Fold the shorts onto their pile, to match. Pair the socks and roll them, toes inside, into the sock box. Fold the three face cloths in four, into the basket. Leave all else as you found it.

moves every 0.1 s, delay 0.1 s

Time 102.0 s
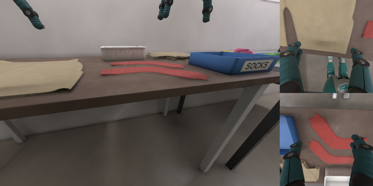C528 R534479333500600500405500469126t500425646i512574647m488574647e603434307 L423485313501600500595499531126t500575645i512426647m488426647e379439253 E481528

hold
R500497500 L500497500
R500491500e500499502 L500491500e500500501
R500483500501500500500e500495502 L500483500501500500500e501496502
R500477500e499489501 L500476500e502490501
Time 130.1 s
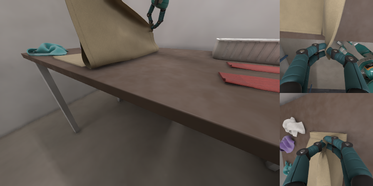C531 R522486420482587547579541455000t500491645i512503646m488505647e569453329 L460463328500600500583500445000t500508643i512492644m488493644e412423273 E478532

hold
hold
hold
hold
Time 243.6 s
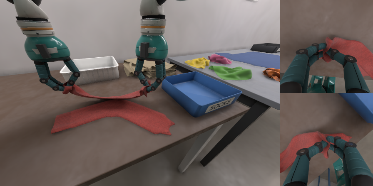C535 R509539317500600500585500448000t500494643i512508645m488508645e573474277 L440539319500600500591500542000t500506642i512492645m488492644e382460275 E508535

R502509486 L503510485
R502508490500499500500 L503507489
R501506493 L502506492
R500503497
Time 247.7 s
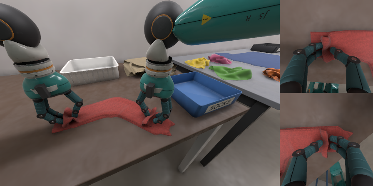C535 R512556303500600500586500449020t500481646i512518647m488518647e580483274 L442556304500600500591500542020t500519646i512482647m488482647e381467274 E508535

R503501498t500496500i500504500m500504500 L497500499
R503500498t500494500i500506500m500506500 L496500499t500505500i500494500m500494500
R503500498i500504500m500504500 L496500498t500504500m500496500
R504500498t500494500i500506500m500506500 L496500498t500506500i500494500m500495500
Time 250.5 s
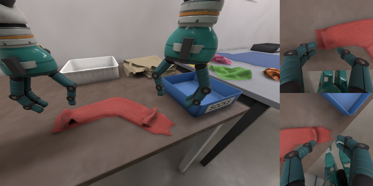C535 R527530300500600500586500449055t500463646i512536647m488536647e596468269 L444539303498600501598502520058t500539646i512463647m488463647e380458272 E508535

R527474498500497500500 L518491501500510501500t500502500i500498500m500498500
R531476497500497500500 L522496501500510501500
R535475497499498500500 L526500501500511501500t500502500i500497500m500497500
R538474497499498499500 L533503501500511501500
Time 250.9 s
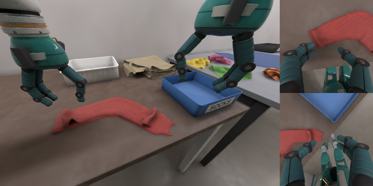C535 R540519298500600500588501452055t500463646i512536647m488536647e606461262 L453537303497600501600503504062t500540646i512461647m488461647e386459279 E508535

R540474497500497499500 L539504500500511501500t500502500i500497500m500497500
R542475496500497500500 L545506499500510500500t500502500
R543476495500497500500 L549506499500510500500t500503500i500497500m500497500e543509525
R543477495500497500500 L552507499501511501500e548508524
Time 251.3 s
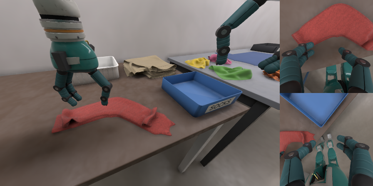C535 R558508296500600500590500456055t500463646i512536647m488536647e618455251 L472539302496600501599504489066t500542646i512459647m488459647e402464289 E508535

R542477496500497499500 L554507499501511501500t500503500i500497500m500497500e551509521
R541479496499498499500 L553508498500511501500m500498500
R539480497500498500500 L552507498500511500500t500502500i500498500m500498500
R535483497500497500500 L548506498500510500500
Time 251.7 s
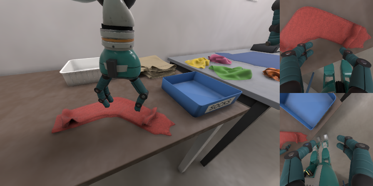C535 R576498294500600500591500459056t500463646i512536647m488536647e625450238 L495542301494600502596506472071t500545646i512456647m488456647e425468297 E508535

R532484496500497499500 L545506498500510500500t500502500i500498500m500498500
R527487497500497499500 L539505498501511500500t500502500
R522490498500497500500 L532505498501511501500t500503500i500497500m500497500
R515492499 L523503499500511501500
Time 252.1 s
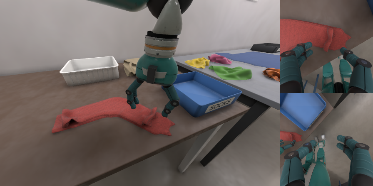C535 R588493293500600500593500464056t500463646i512536647m488536647e629447231 L512544300493600503590508457075t500547646i512455647m488455647e442471298 E508535

R510495499500498500500 L514503500500510500500
L506506500
L501510500500502500500
R500500500 L500512500
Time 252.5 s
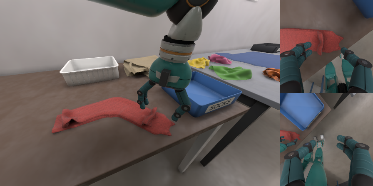C535 R590491293500600500594501465056t500463646i512536647m488536647e629447229 L516547300493600504586508449078t500548646i512453647m488453647e447472297 E508535

L500512500
L500512500
L500512500
L500512500
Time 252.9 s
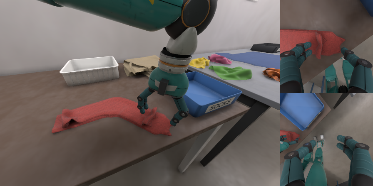C535 R590491293500600500594500465056t500463646i512536647m488536647e629447229 L516552300493600504586508449078t500548646i512453647m488453647e447475297 E508535

L500511500
L500507500
hold
hold
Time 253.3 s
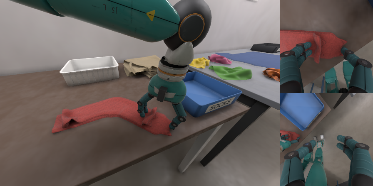C535 R590491293500600500594500465056t500463646i512536647m488536647e629447229 L516555300493600504586508449078t500548646i512453647m488453647e448477296 E508535

L500502499
L500504499
L500505500
L500504501t500498500i500502500m500502500
L499504501t500495500i500503500m500503500
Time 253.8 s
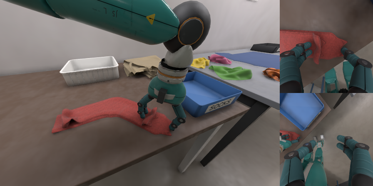C535 R590491293500600500594500465056t500463646i512536647m488536647e629447229 L516556300493600504585508449078t500548645i512453647m488453647e448478296 E508535

L498504502501500501500t500489500i500508500m500508500
L497504502t500481498i500513499m500513499
L495504503501499502500t500478497i500515498m500515498
L495504503501499502500t500477496i500516498m500516498
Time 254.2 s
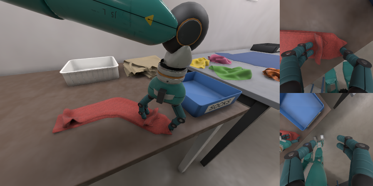C534 R590492293500600500594500465056t500463646i512536647m488536647e629447230 L516557300494600504585507448059t500538645i512462647m488462646e447478296 E508535

L496503503502500502500t500505501i500498500m500498500
L497501502501500502500t500513503m500493501
L497501501i500493502m500493502
L497503501500500501500t500513503
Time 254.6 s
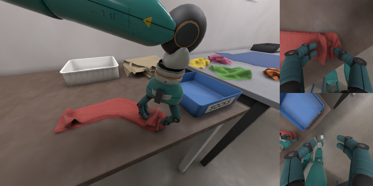C535 R590491293500600500594500465056t500463646i512536647m488536647e629447229 L514557301492600505586509449049t500531644i512465646m488465646e447477296 E508535

L497504501501500502500t500505502i500503500m500503500
L497504501t500497500
L497505501t500489498i500508498m500508498
L496505502501500502500t500481496i500513498m500513498
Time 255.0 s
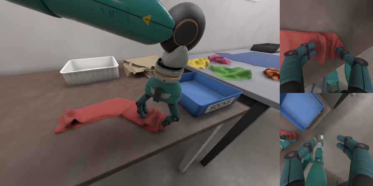C534 R590492293500600500594500465056t500463646i512536647m488536647e629447230 L514556302492599505585510449051t500534645i512466646m488466647e446477297 E508535

L494504503t500480495i500514497m500514497
L495503502501500502500t500482495i500515497m500515497
L497501501t500490498i500511498m500511498
L498500501501500501500t500512505i500496503m500496503
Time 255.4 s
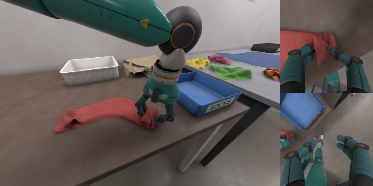C535 R590491293500600500594500465056t500463646i512536647m488536647e629447229 L512557302490599506585512449014t500512640i512481643m488481643e446477296 E508535

L498500502t500511506i500493504m500493504
L498501502500500501500t500514506i500493504m500493504
L498502501500500501500
L498503500t500509503
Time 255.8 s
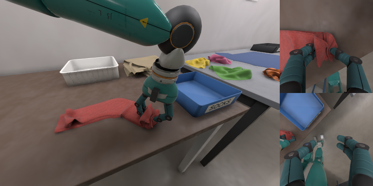C534 R590491293500600500594500465056t500463646i512536647m488536647e629447229 L511557303488599507585514449025t500519644i512477647m488477647e446477297 E508535

Lt500509502
Lt500509503m500501500
Lt500509502i500501499m500501499
Lt500501502i500507499m500506499
L498504500t500498501m500507499
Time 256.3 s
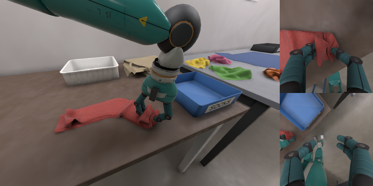C535 R590491293500600500594500465056t500463646i512536647m488536647e629447230 L511556303488599508585514449027t500521645i512477647m488477647e446476297 E508535

L496504502t500497501
L494505503499500500500t500496501i500505500m500505500
L494505503499500499500t500496500i500505500m500505500
L495504502499500499500t500496500i500505500m500505500
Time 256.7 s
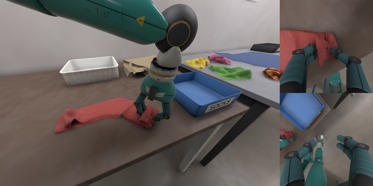C534 R590491293500600500594500465056t500463646i512536647m488536647e629447230 L510556304490599507585512449016t500517645i512484647m488484646e444477297 E508535

L495504502499500499500t500496500i500505500m500505500
Lt500496500i500505500m500504500
Lt500496500i500504500m500504500
Lt500496500i500504500m500504500
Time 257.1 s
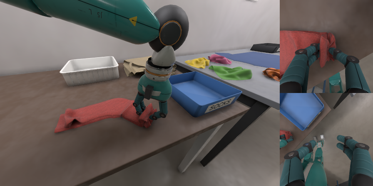C535 R590491293500600500594500465056t500463646i512536647m488536647e629447229 L509557304491599506585510449008t500514645i512489646m488489646e442477297 E508535

L499503500499500499500t500495500i500505500m500504500
L499502500496500495500t500495500i500505500m500505500
L499500500494500490500t500499500i500501500m500505500
L499497499492500487500t500499499m500506500
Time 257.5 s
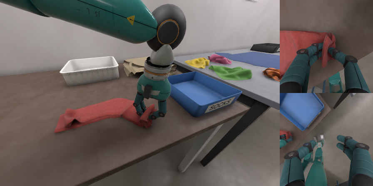C535 R590491293500600500594500465056t500463646i512536647m488536647e629447229 L508556305496600503586505449005t500513647i512490647m488491647e437477297 E508535

L499494499492500486500m500507499
L500492501492500486500i500501499m500507499
L499491501492500487500t500493497i500505498m500504497
L499493500492500487500t500486494i500510496m500509495
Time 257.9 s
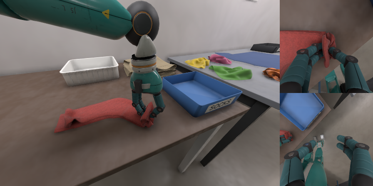C535 R590491293500600500594501465056t500463646i512536647m488536647e629447229 L509553304516598491584482449005t500515647i512490647m488495648e426480296 E508535

L499495500492500486500t500478490i500515493m500514492
L498498501492500486500t500475487i500518491m500518490
L498500502492500486500
L497502502491500486500
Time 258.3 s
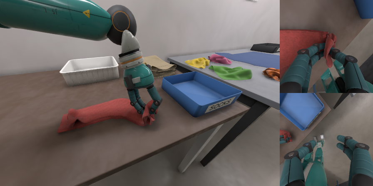C535 R590491293500600500594501465056t500463646i512536647m488536647e629447229 L508551304535591480578460453000t500512646i512493646m488495646e417485292 E508535

L496502502491500486500
L495502503492499486500
L495502503492499486500
L494502503492500486500
